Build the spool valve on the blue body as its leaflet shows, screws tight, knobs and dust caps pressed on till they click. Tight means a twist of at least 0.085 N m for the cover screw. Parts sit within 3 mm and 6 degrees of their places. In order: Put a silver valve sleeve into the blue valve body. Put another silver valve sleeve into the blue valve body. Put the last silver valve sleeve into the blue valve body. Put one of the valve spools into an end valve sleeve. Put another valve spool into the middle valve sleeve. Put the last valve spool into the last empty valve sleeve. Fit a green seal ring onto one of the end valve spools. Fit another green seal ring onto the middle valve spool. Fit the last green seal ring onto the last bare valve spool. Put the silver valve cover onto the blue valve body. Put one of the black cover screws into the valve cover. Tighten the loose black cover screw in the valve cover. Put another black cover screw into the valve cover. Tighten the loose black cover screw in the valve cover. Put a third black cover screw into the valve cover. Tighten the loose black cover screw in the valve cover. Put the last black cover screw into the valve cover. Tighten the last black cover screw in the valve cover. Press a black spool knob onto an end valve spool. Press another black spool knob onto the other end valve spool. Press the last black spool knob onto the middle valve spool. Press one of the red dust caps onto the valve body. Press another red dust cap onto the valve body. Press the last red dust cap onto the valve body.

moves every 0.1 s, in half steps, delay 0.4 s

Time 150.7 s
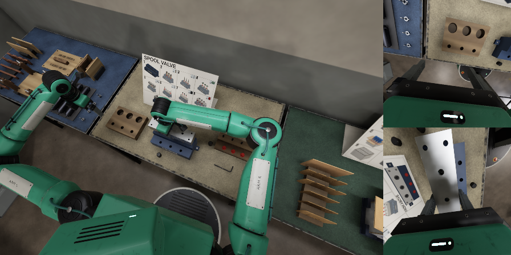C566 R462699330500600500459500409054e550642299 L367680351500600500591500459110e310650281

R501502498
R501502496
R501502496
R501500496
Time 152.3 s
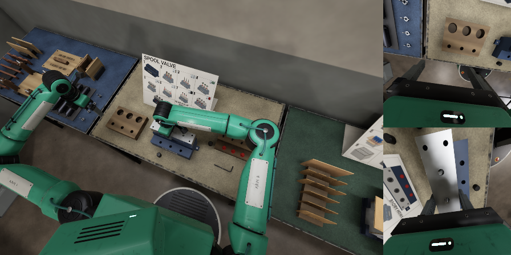C566 R462708330500600500459500409054e550647299 L367680351500600500591500459110e310650281

hold
hold
R501504496500500500514
hold
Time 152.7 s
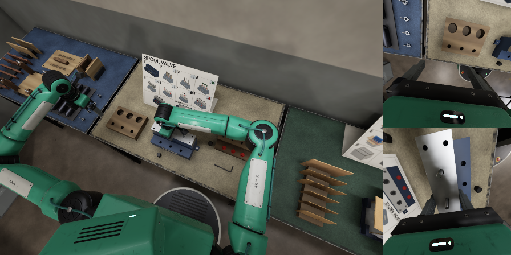C566 R462711330500600500459500409054e550648299 L367680351500600500591500459110e310650281

hold
hold
R501486498
R501466498
R504448495500498500460
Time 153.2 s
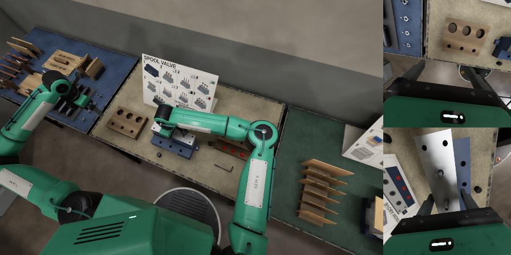C566 R462712330500600500459500409068e550649299 L367680351500600500591500459110e310650281

R509440493500498500460
R526446486500490500460
R554466475500476500477
R581484470500460500500
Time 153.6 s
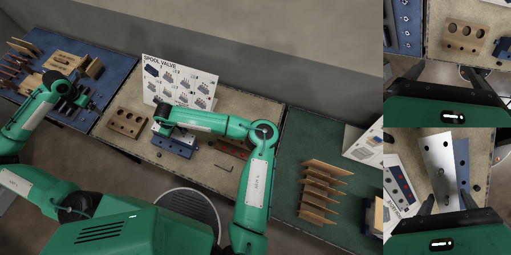C566 R462706330500600500460500408068e550646299 L367680351500600500591500459110e310650282

R598500470500446500500
R605508474500438500500
R607512481498436499500
R606514490499436497500
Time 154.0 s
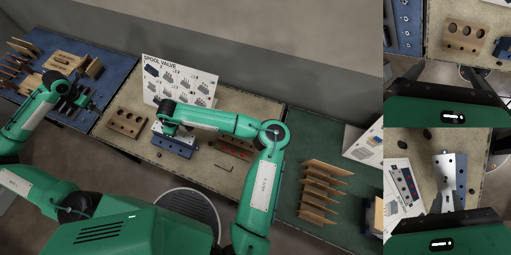C566 R472698326500600500476500403024e561642295 L367680351500600500591500459110e310650282

R605516498501436498500
R604518506500434500500
R605520515498434499500e560510447
R599524521498438499500
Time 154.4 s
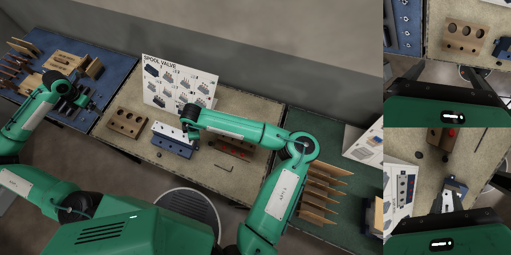C566 R495701322500600500522500402024e580645284 L367680351500600500591500459110e310650281

R589528526500446500500
R568536523501460498500
R543540518501478498500
R518536509
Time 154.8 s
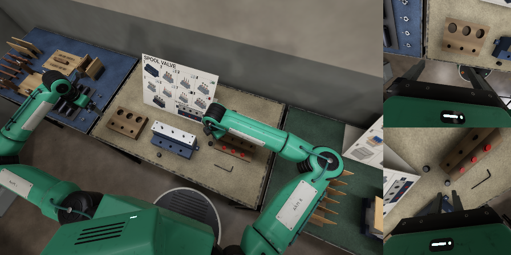C566 R517705326500600500564500423024e593648273 L367680351500600500591500459110e310650281

R508526503
R503514499
R501508496
hold
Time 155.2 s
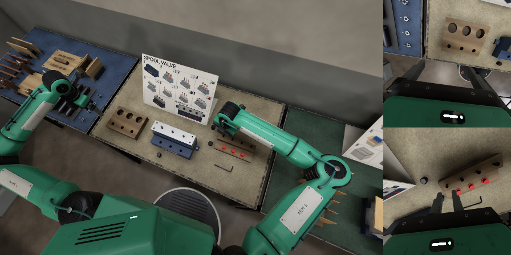C566 R527713330500600500578500437024e597652269 L367680351500600500591500459110e310650281

hold
hold
R501508498
R501518498
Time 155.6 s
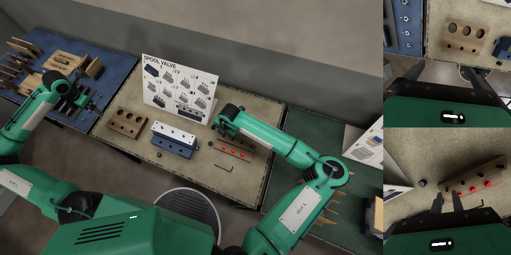C566 R527716330500600500578500437024e597654269 L367680351500600500591500459110e310650281

R501524498
R503524499
R503520499
R503512497
R501506496
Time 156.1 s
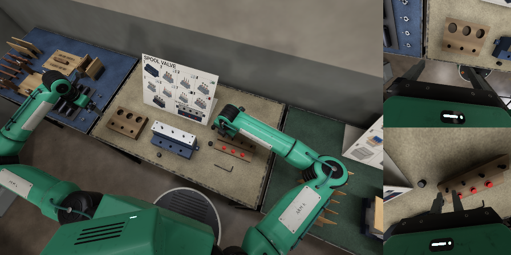C566 R527719330501600500578500437024e597655269 L367680351500600500591500459110e310650281

hold
R501500498
R501498498500498500476
hold
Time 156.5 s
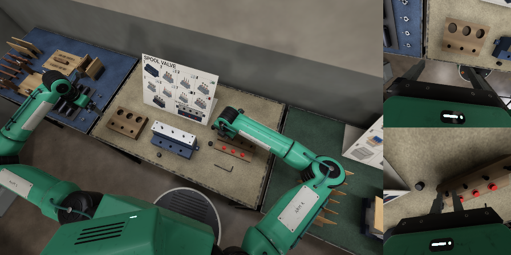C566 R527723330501600500578500437024e597657269 L367680351500600500591500459110e310650281

hold
hold
hold
R501488498
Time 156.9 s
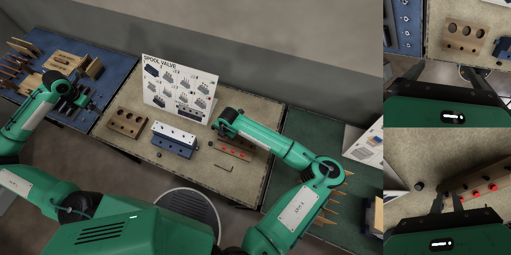C566 R527723330501600500578499438010e597657269 L367680351500600500591500459110e310650281

R501476498
R501462498
R501454498
R501454498
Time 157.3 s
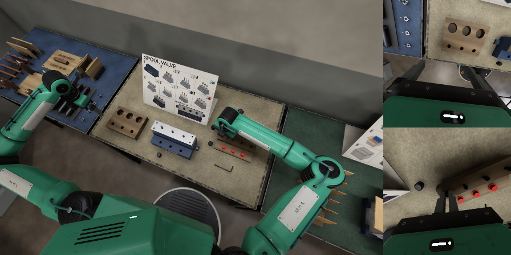C566 R527722330501600500578499438009e597657269 L367680351500600500591500459110e310650281

R501462496
R501476496
R501486498
hold
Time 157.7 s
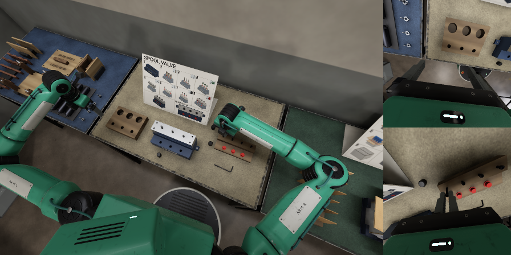C566 R527714330501600500578500438009e597653269 L367680351500600500591500459110e310650281

hold
hold
R501498496
hold
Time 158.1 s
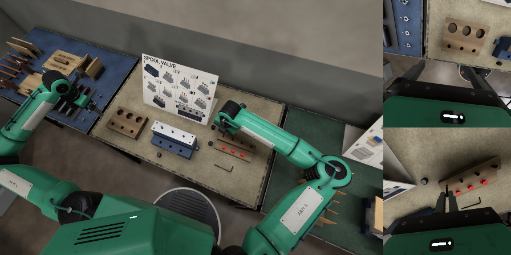C566 R527710330501600500578500438009e597651269 L367680351500600500591500459110e310650281

R503500497
R503500497
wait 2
R480488501
R457478506502496501500e472484530
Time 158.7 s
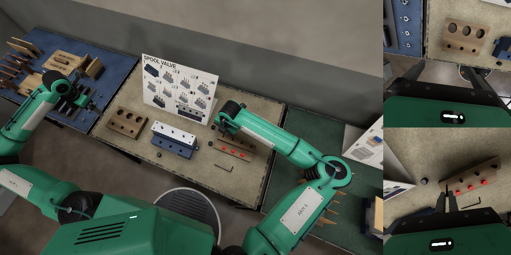C566 R527710330501600500578499438009e597651269 L367680351500600500591500459110e310650281

R433466510502484501500
R417460512499474502500
R412458515500468500500
R412460513500464500500
R412460513502464501500
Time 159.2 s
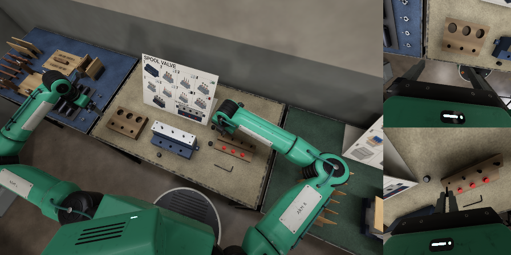C566 R521708331500600500580500439009e592649274 L367680351500600500591500459110e310650281

R411462510501464503500
R411464510502464501500
R411464510500464500500
R410466512500462500500
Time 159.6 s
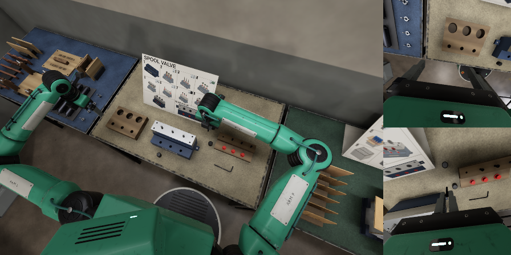C566 R502699334500600500592500461009e579645285 L367680351500600500591500459110e310650282

R410466512502462501500
R412466513502464501500
R412468513500464500500
R410472512500464500500
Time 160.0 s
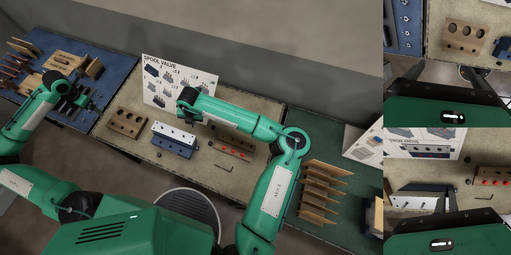C566 R483692337500600500599500487009e563641294 L367680351500600500591500459110e310650282

R409476511502464501500
R410482512501470503500
R417492510501476503500
R440510506502486501500
